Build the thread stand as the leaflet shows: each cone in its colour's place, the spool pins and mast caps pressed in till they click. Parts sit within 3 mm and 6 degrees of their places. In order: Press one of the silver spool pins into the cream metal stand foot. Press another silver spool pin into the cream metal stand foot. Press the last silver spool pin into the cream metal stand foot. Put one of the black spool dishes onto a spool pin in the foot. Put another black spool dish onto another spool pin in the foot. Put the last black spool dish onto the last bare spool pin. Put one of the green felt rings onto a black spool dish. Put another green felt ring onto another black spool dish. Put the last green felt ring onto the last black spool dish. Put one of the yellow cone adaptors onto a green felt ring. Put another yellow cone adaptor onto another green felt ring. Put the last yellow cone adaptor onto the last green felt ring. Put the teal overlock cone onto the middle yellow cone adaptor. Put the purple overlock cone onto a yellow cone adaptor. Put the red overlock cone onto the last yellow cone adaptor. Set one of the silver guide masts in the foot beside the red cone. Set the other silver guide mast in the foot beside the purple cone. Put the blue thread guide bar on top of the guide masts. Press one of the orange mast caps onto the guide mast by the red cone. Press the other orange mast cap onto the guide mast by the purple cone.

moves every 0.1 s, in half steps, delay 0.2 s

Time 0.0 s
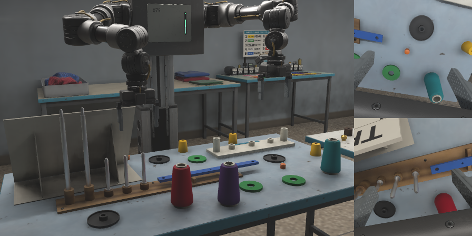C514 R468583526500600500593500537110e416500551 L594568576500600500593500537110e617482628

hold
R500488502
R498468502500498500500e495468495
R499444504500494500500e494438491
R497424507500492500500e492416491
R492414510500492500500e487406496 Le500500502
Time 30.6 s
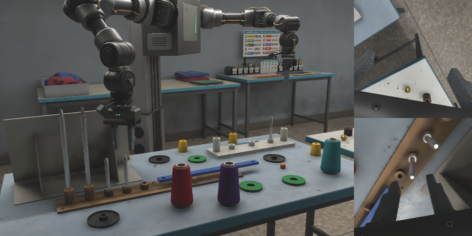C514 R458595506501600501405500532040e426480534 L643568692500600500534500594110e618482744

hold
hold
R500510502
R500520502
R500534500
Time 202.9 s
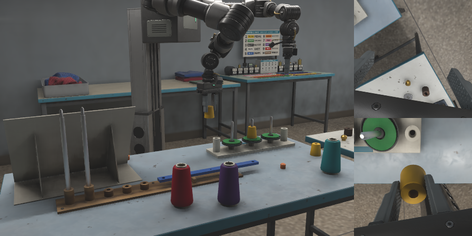C514 R539586613500600500419500441035e554494559 L643554692500600500534500594110e618468744

R573492477
R569500474
R563508475
R538524485e489518494
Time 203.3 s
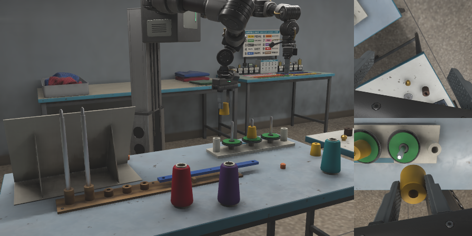C514 R555584609499600500419500441035e553487554 L643554692500600500534500594110e618468744

R513532494e490530500
R502522498
R498508500
hold
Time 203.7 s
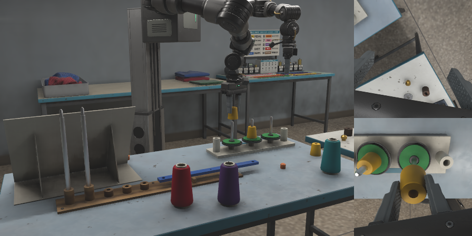C514 R560589607500600500419500441035e551491554 L643555692500600500534500594110e618468744

hold
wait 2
R500502500
R498504500
R498506500
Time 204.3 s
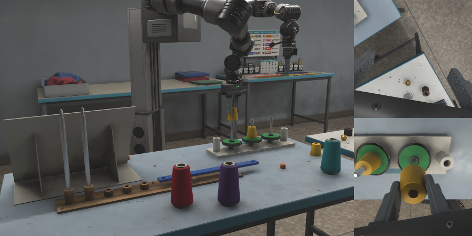C514 R560589607500600500419500441035e551491554 L643554692500600500534500594110e618468744

R498506500
R498506500
R498506500
R500508500
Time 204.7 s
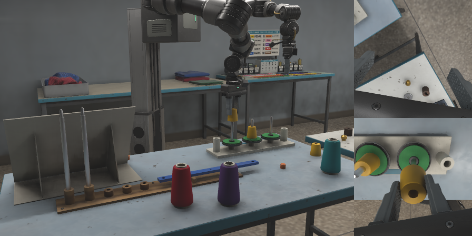C514 R560590607500600500419500441035e551493554 L643554692500600500534500594110e618468744

R500510500
R500510500
R500510500
R500512500
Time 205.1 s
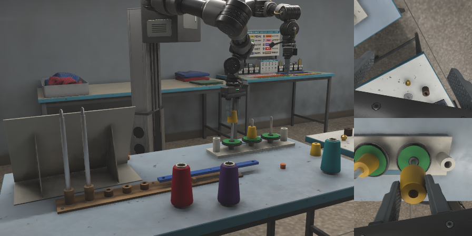C514 R559592607500600500419500441035e550494554 L643554692500600500534500594110e618468744

R500512500
R498512500
R498512498
R500510498
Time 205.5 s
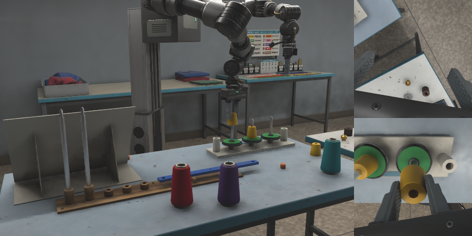C514 R560595607500600500419500441035e550496554 L643554692500600500534500594110e618468744

R500510500
R500512500
R500512500
R500510500
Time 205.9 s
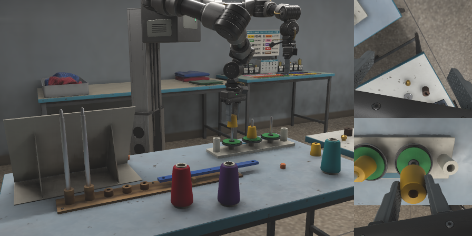C514 R559598607500600500419500441035e549498555 L643554692500600500534500594110e618468744

R498510500
R498512500
R500512500
R500510500
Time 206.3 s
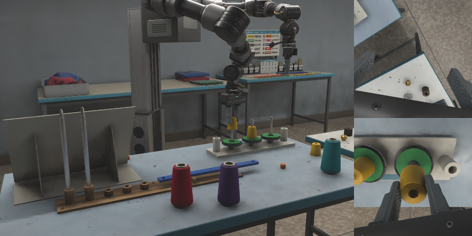C514 R559600607500600500419500441035e549500555 L643554692500600500534500594110e618468744

R500510500
R500512500
R498512500
R498512500
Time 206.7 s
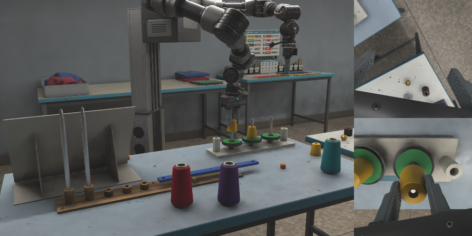C514 R559603607500600500419500441035e548501555 L643554692500600500534500594110e618468744

R500510500
R500510500
R500510500
R500512500
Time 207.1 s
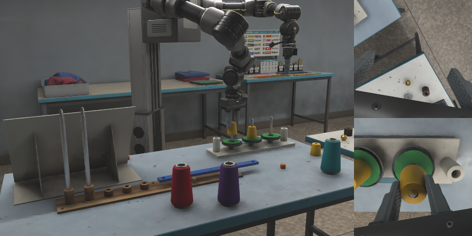C514 R559605607500600500419500441035e548503556 L643554692500600500534500594110e618468744

R500512500
R498512500
R500510500
R500510500
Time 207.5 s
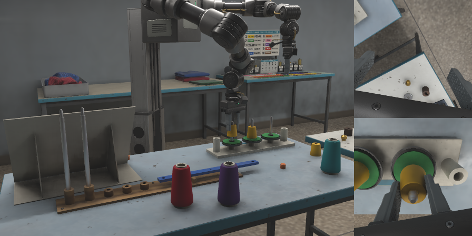C514 R559608607500600500419500441035e547505556 L643554692500600500534500594110e618468744

R500510500
R498512500
R498512500
R500508500
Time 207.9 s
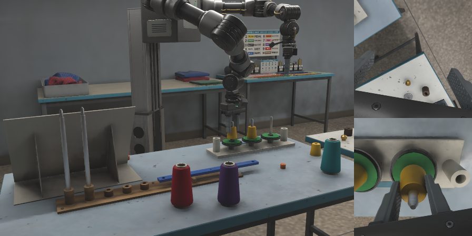C514 R559610607500600500419500441035e547507557 L643554692500600500534500594110e618468744

R500504500
R500504500
R500504500
R500504500
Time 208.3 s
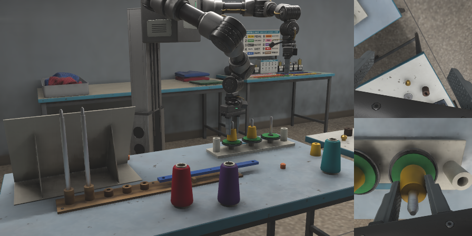C514 R559612607500600500419500441035e546508557 L643554692500600500534500594110e618468744

R500504500
R500500500
hold
hold
hold
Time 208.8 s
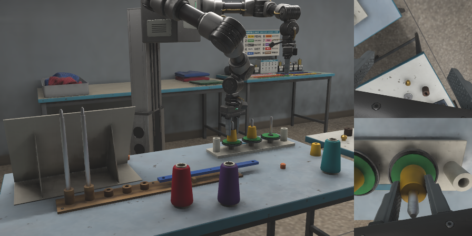C514 R559613607500600500419500441035e546508557 L643554692500600500534500594110e618468744

hold
R500500500500500500525
hold
hold
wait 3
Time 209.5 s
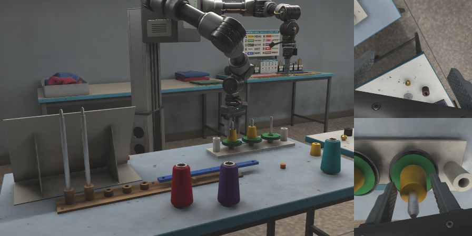C514 R559613607500600500419500441060e546508557 L643554692500600500534500594110e618468744

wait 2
R498476500
R496450499
R499424496
R503410495
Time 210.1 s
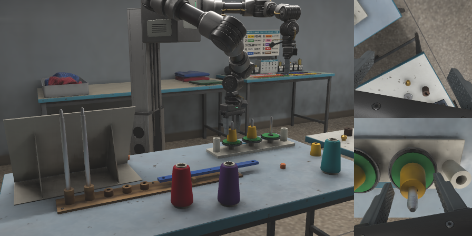C514 R559607607500600500420500441060e547505556 L643554692500600500534500594110e618468744

R516404497500498500500
R530410499498494498500e528428499
R560436494495486495500e530438511
R587464489495476493500e525456518
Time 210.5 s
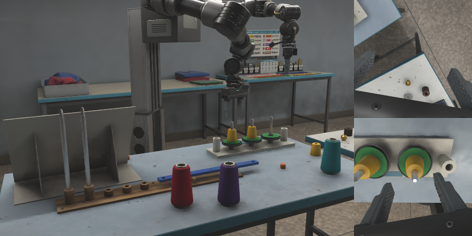C514 R562588606501600500421501439060e550491553 L642554692500600500534500594110e618468744

R601480487494472491500
R603486484494474489500
R605486484494474489500
R609484483492474489500
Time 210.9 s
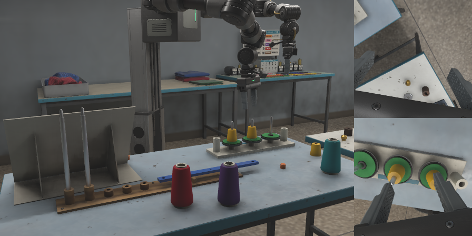C514 R583582603508600497433503425060e555484557 L643555692500600500534500594110e618468744

R609484485494474489500
R609484483494474487500e524480530
R604486482494474487500e524482532
R602486482494474487500e522486535
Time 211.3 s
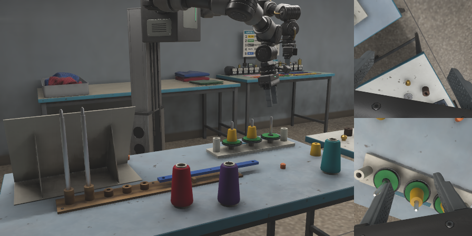C514 R606579600517598494450503414060e561480563 L643554692500600500534500594110e618468744

R602484482494474489500
R600482481494474489500
R601486485494472487500
R599488487494474487500
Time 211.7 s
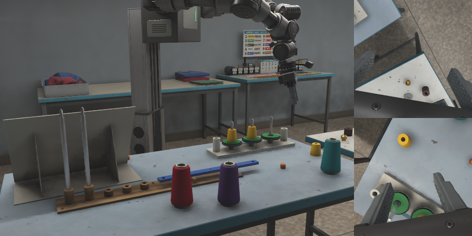C514 R628576596525597494468503405060e565477572 L643554692500600500534500594110e618468744

R580490492494480491500
R556492496495486493500
R530496499497492494500
hold
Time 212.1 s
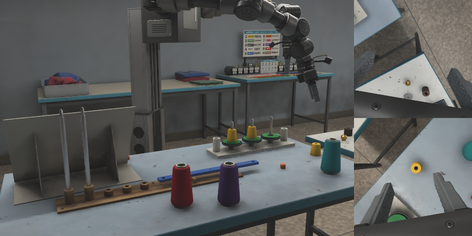C514 R646573594532594495484500401060e570479583 L643555692500600500534500594110e618468744

R500500498
hold
hold
R500506502 L500506500
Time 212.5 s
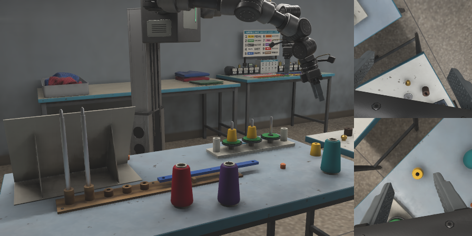C514 R647573594534594495485500401060e570480584 L642554692500600500534500594110e618468744

R498518502e500516500 L500518500e500516500
R498530500e500528498 L500530500e500532500
R500540498e500540500 L500540500e500542500
R502548498e501546504 L500548500e500544500
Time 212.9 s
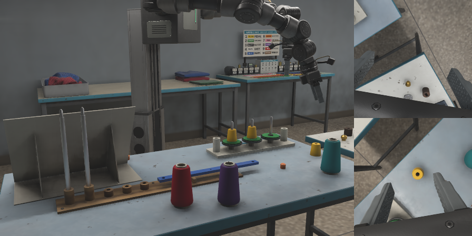C514 R647577594534594495485500401060e570483584 L642558692500600500534500594110e618472744

R500550500e501548504 L500550500e500544500
R500544500e500544500 L500544500e500542500
R500540500e500542500 L500540500e500542500
R498540500e500540500 L498538500e500542500
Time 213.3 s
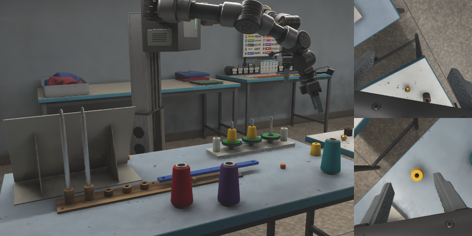C514 R647587594534594495485500401060e570493585 L643569692500600500534500594110e618482744

R498536500e500536500 L500536500e500538500
R500530500e500532498 L500532500e500532500
R500534500e500534498 L500534500e500534500
R500542500e500542500 L500540500e500542500
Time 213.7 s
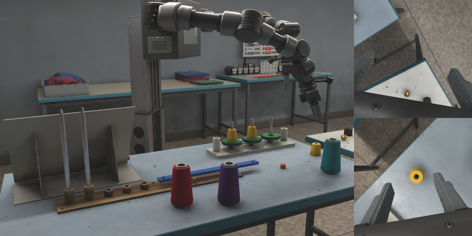C514 R647595594534594495485500401060e570501585 L643577692500600500534500594110e618490744

R500542500e500542500 L500542500e500544500
R500544500e500544500 L500544500e500544500
R500544500e500544500 L500544500e500544500
R498544500e500544500 L498544500e500544500
